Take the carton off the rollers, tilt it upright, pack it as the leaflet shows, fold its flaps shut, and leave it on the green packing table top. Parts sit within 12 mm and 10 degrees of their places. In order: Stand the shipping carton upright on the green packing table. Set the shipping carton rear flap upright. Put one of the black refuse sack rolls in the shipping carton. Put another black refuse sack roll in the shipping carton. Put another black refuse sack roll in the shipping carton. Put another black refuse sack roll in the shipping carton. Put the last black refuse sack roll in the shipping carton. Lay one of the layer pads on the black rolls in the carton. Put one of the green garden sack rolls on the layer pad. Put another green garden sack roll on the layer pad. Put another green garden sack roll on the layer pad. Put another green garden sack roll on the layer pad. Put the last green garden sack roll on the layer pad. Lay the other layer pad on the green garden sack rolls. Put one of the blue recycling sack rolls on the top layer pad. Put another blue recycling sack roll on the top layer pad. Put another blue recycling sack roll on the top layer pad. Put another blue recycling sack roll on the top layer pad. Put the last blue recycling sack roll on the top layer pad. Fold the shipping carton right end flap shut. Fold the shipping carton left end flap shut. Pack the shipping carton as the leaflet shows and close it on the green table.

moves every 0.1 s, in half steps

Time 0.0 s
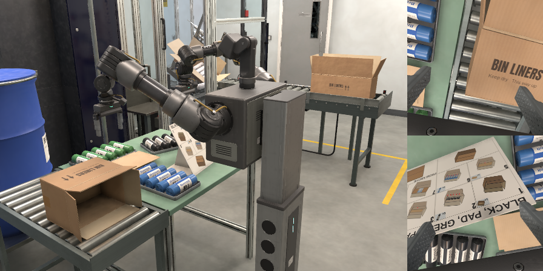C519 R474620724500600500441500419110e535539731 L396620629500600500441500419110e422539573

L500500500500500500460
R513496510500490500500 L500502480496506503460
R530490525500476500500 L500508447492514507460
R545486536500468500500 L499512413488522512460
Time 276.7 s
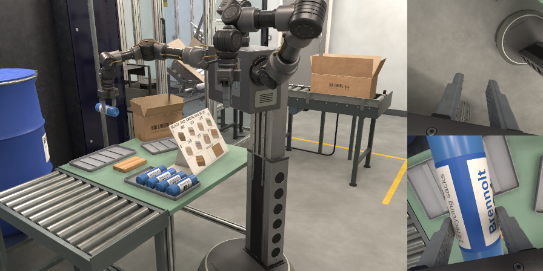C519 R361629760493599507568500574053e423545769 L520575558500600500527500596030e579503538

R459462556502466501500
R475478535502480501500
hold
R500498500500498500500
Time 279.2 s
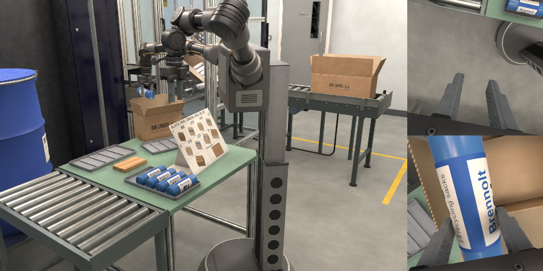C519 R406624840494599509583500555053e466543811 L474575581500600500563500577030e520503541

hold
hold
hold
hold
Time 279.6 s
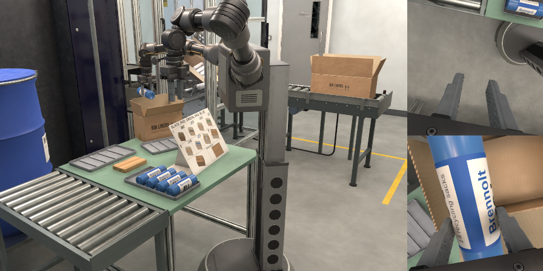C519 R406624840494599509583500555053e466543811 L474574582500600500563500577030e520503541

hold
hold
R502528501
R503560504
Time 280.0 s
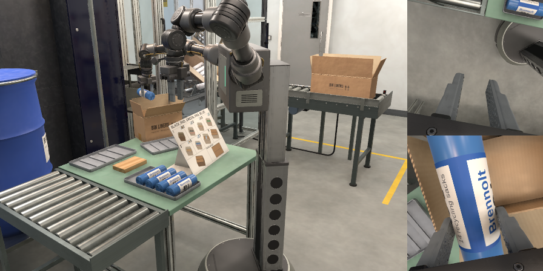C519 R406625840494599509583500555053e465544811 L474575582500600500563500578030e520503541

R503588508
R500598509500502500500
R497598512
R493592510
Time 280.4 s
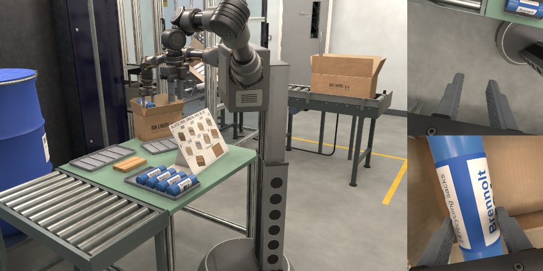C519 R406647842495599509584500554053e463556810 L474574582500600500563500578030e520503540

R494594508
R498596504
R499582502
R499560502
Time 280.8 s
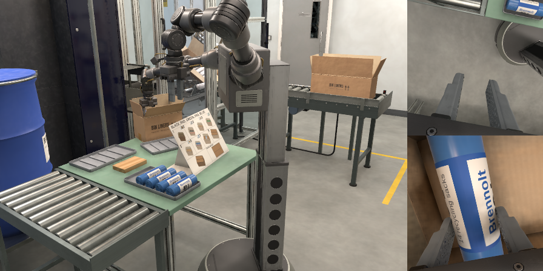C519 R405663843495599509584500554053e458572803 L474575582500600500563500578030e520503540

R499536502
R500522500500500500510e497528483
R500508500500500500506e497512492
Re501504498
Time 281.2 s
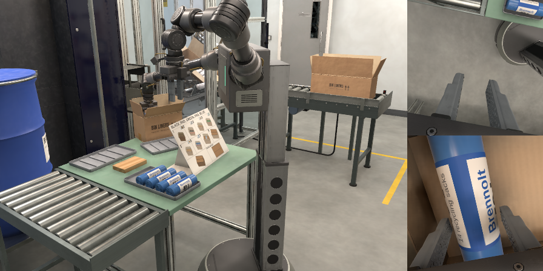C519 R405669843495599509584500554061e457578799 L474575582500600500563500578030e520503541

Re502500501
Re500500500
Re504500500
Re500500500
Re504498502
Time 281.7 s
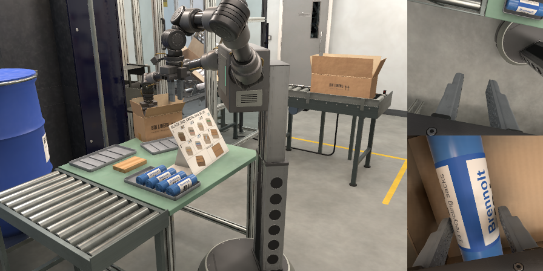C519 R405669843495599509584500554059e457578799 L474575582500600500563500578030e520503541

Re500500500
Re504500500
Re501502498
Re504498502
Re501502498
